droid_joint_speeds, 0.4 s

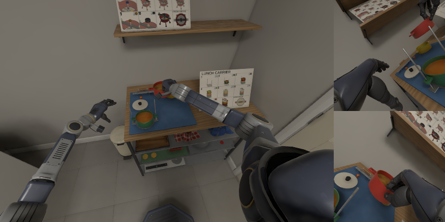R joints 42 65 -81 80 19 -43 50, 703 -196 1088, 46 2 -89, 89 5 46, 0, tips 16 40 124, 22 53 126, 4 53 125, -12 63 121, -28 50 110. L joints 39 47 -64 63 92 -24 -54, 698 148 1016, 50 -33 -80, -68 43 -60, 96, tips 15 12 123, 21 -106 124, 4 -106 125, -13 -107 122, -28 -104 102. Torso joints 700. Base. Camera 113 -24 1562, 66 -20 -73, -29 -96 0

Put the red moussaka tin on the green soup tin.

[-0.27, 0.10, 0.05, 0.42, -0.24, -0.56, 0.33, 1.00, 0.000, 0.000, 0.000, 0.000, 0.000, 0.000, 0.000, 0.000, 0.000, 0.000, 0.000, 0.000, 0.000, 0.000, 0.000, 0.00, 0.01, -0.01, 0.01, -0.01, 0.00, 0.02, 0.00, 0.000, 0.000, 0.000, 0.000, 0.000, 0.000, 0.000, 0.000, 0.000, 0.000, 0.000, 0.000, 0.000, 0.000, 0.000, -0.004, 0.000, 0.000, 0.000]
